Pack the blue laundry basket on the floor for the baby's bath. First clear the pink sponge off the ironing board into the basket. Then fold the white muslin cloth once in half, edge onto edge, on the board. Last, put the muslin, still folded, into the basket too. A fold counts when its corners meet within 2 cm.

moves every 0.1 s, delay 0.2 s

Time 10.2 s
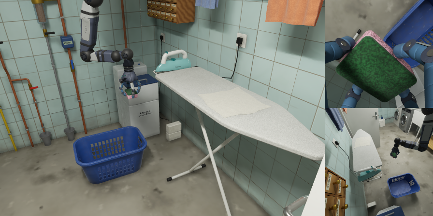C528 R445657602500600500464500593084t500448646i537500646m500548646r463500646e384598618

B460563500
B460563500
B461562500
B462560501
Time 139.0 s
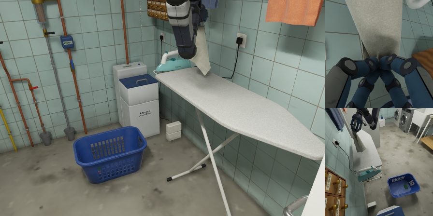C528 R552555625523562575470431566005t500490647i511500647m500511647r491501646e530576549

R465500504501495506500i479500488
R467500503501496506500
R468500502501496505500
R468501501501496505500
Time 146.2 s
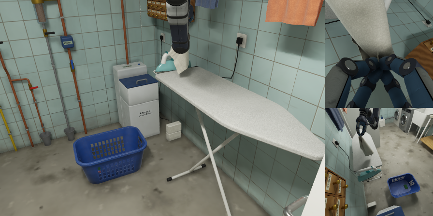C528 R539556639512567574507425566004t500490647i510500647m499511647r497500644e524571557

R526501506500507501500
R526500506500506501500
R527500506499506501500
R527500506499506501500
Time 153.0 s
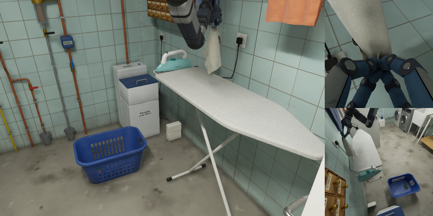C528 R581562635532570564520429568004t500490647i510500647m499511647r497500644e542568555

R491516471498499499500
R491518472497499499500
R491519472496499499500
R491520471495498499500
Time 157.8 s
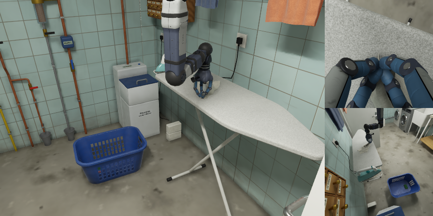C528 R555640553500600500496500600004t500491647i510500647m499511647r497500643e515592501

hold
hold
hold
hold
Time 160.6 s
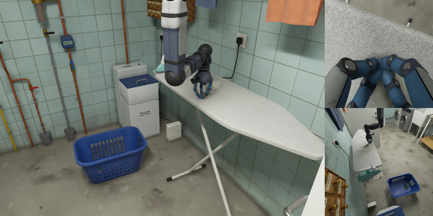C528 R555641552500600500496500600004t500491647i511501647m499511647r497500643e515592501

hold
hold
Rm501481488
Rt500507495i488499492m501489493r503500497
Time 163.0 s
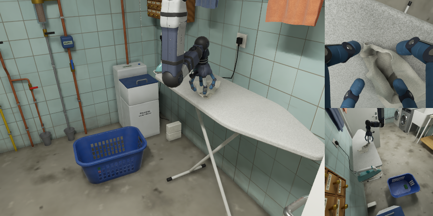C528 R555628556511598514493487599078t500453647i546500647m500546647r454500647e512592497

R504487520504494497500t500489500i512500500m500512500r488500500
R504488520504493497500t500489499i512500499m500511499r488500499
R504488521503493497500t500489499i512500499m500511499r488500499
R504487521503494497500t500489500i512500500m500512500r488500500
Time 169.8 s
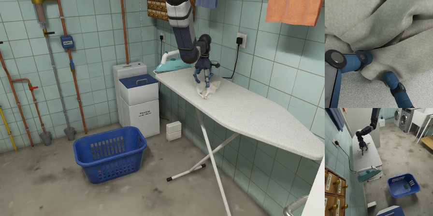C528 R563640602500600500401500487028t500478646i613500630m500522646r387500630e534580542

R500502500
hold
hold
hold
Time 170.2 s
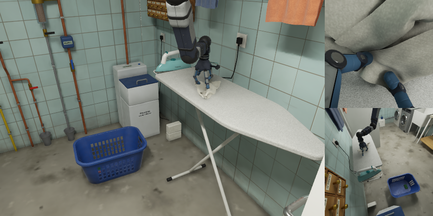C528 R563642602500600500401500487028t500478646i613500630m500522646r387500630e534580542

R500501500
R500502500
hold
Rt500499501
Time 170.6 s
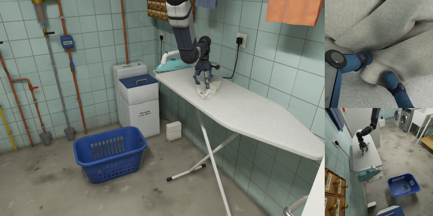C528 R563642602500600500401500488028t500478646i613500630m500522646r387500630e534580542

hold
hold
Rt500502500m500497500
Rt500504500m500496500
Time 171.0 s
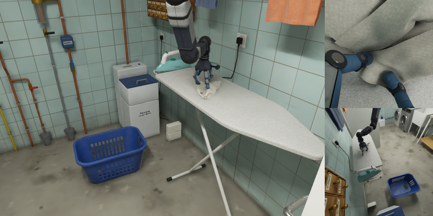C528 R563642602501600500401501488028t500478646i613500630m500522646r387500630e534580542

Rt500504500m500496500
Rt500504500m500495500
Rt500504500
Rt500504500m500495500
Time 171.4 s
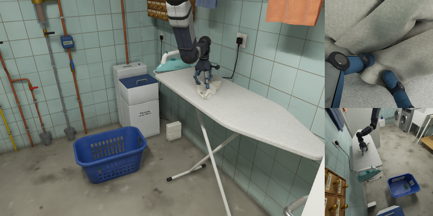C528 R563642602500600500401500487020t500482646i613500630m500519647r387500630e534580542

Rt500504500m500495500
Rt500505500m500495500
Rt500505500m500494500
Rt500505500m500499500
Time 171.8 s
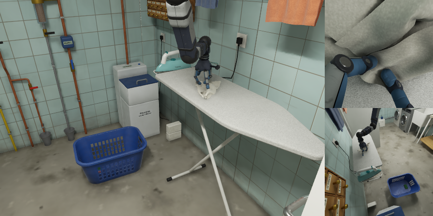C528 R562642602500600500401500487012t500487647i613500630m500515647r387500630e534580542

Rt500505500
Rt500506500m500500499
Rt500506499
Rt500507499
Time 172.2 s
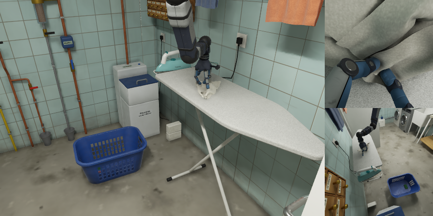C528 R563642603500600500401500488007t500492647i613500630m500515647r387500630e534580542

Rt500504497i501500499m500493497r499500499
Rt500506496i498500502m500488495r502500502
Rt500506496i494500505m500487495r506500505
Ri492500506m500489495r508500506
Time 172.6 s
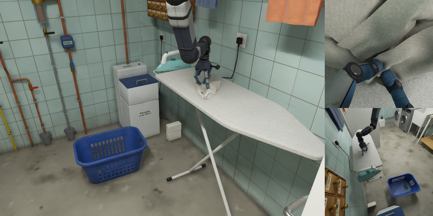C528 R563642603500600500401500488002t500496647i613500631m500514647r387500631e534580542

Ri492500506r508500506
Ri493500505r507500505
Ri493500504r507500504
Ri494500504r506500504
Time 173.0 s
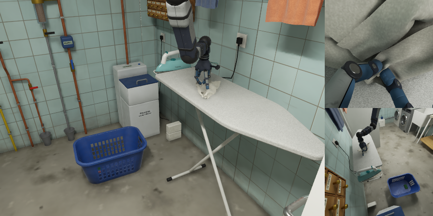C528 R563642603500600500401500488001t500496647i604500638m500513646r396500638e534580542

Ri495500503r506500503
Ri495500503r506500503
Ri497500502r504500502
Ri497500501r504500502
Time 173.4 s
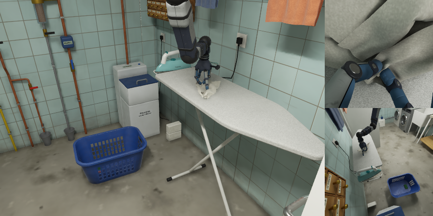C528 R563642603500600500401500488001t500496647i598500642m500513646r403500642e534580542

Rr504500502
R500501499
R499496499i497500501r503500501
R497490500i496500502
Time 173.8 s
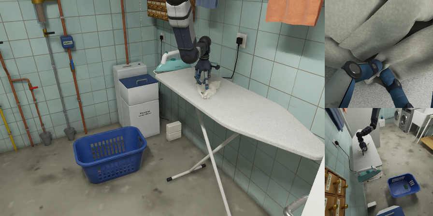C528 R563642602500600500401500488001t500496647i594500643m500512646r409500645e534580542

R495486501
R494484501
R492482501
R491481502
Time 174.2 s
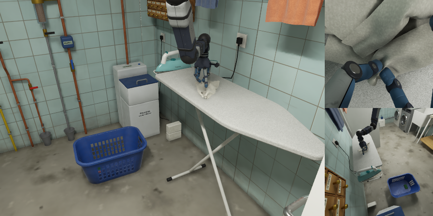C528 R561637602500600500401500488000t500496647i590500645m500512646r411500645e534580542

R493487501
hold
hold
hold
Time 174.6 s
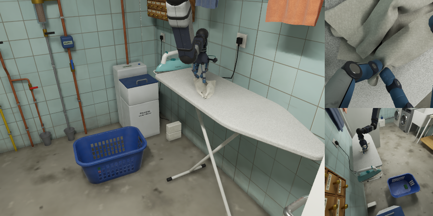C528 R558631603500600500401500488000t500496647i590500645m500512646r411500645e533580542

R499506501
R497513501
R496517501
R497516501
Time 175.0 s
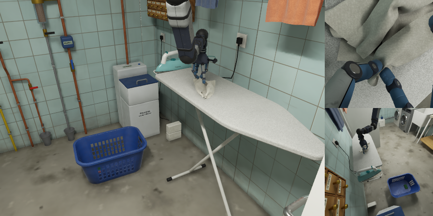C528 R557634603500600500401500488000t500496647i590500645m500512646r411500645e532580542

R498509500
R499503500
hold
hold
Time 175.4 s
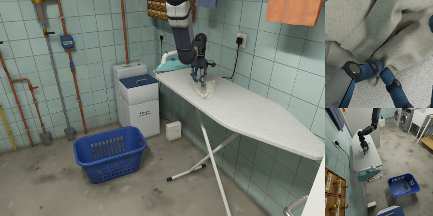C528 R556638603500600500401500488000t500496647i590500645m500512646r411500645e532581541

hold
R500499500t500500498i506500497m500495497r493500497
Rt500490499i514500492m500504499r483500491
R500498500t500483500i523500485m500511500r485500491
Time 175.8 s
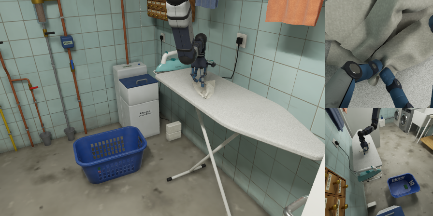C528 R556638603500600500401500488001t500495646i591500645m500512646r409500645e532581541

Rt500483501m500513502r487500491
R500499500t500490501i512500491m500509502r490500492
R500499500r491500493
R500497500m500501500r494500495
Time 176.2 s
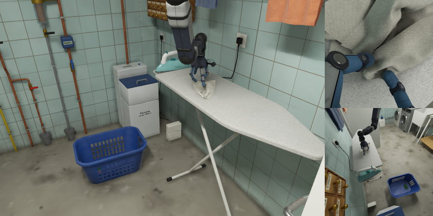C528 R556637603500600500401500488027t500478647i612500632m500521646r393500635e532581541

R500491500
R500484500501500500500
R501476499503500499500
R503471497505500498500
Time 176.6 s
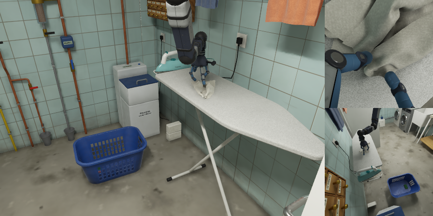C528 R556634603500600500401500488030t500477647i615500629m500523647r386500630e532581542

R507470494509500496500
R513471490513500494500
R522470485513500493500
R528470482510500493500
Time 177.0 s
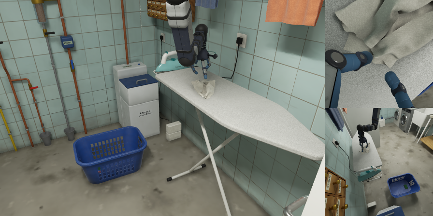C528 R560621601506599514401508488030t500477647i615500629m500523647r386500629e531584536

R520480488505500495500
R507493495
R500499500500500500500
hold
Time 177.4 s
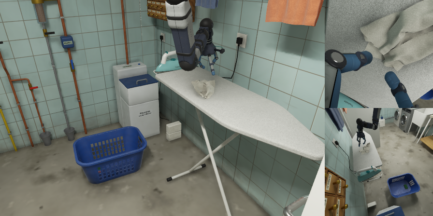C528 R568612597513596523402516489030t500477647i615500629m500523647r386500629e532585531

hold
R500506509497493500500t500502500m500498500
R499511517494486500500t500503499m500496499
R499512520493483500500t500507497i497500502m500490496r504500503
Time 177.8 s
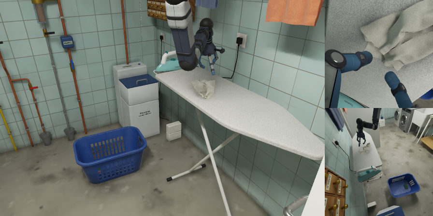C528 R567612597512597523402515488030t500477647i615500629m500523647r386500629e532585531

R499513519493482500500t500501499i500501500m500498499r499500500
R499513519494482500500t500499501i501500499m500502501r499500499
R498513519494483500500
R498516518493484501500
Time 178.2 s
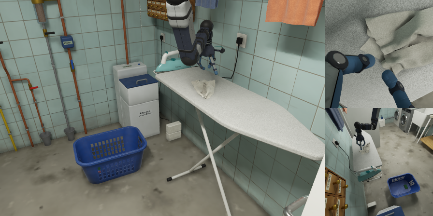C528 R567618605507599515408513462020t500481645i614500630m500517645r387500630e534582539

R498520518493486502500
R497525515493489503500
R497527511493492503500
R498518506496496502500
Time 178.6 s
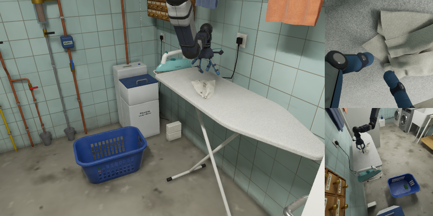C528 R566628613502600504420504440025t500479647i615500629m500521646r386500629e537574550

hold
R500501500500500500500
R500500500
hold
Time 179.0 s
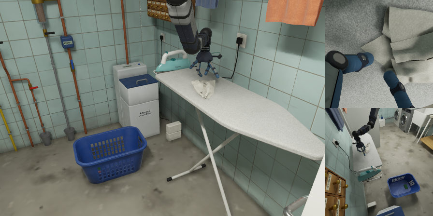C528 R565632614500600500422500437026t500479647i615500629m500521646r386500629e538571553

R500501500
R500510500
R499518500
R499519500
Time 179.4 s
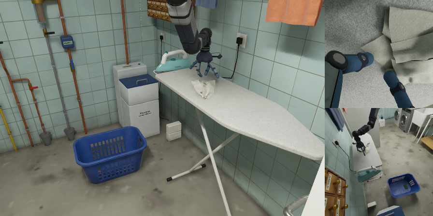C528 R565634615500600500422500437026t500479647i615500629m500521646r386500629e538571553

R500514501
R500511500
R500510500
R500506500
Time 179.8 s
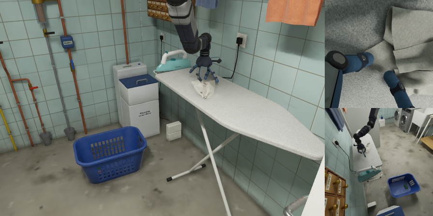C528 R565640615500600500422500437026t500479647i615500629m500521646r386500629e538571554

hold
hold
hold
Rt500501500m499499500
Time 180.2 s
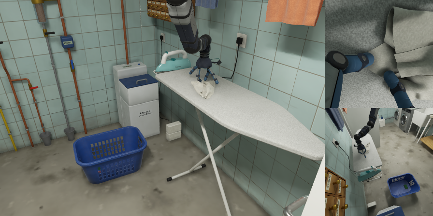C528 R565642615500600500422500437025t500480646i615500629m500521646r386500629e538571554

Rt500504500m500496500
hold
Rt500505500m500495500
Rt500505500m500495500
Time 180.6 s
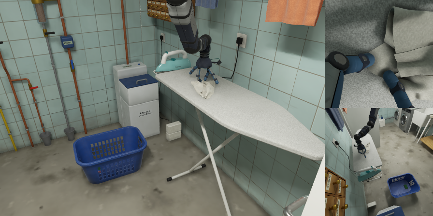C528 R565642615500600500422500437020t500482646i615500629m500519647r386500629e538571554

Rt500505500m500495500
Rt500505500m500495500
Rt500505500m500495500
Rt500505500m500495500
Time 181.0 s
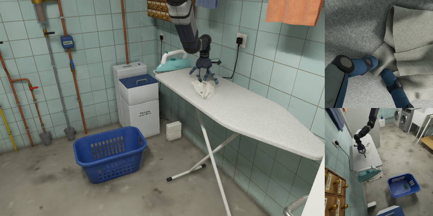C528 R565642615500600500422500437009t500488647i615500629m500514647r386500629e538571554

Rt500505500m500494500
Rt500505500m500494500
Rt500505500m500494500
Rt500506500m500499499
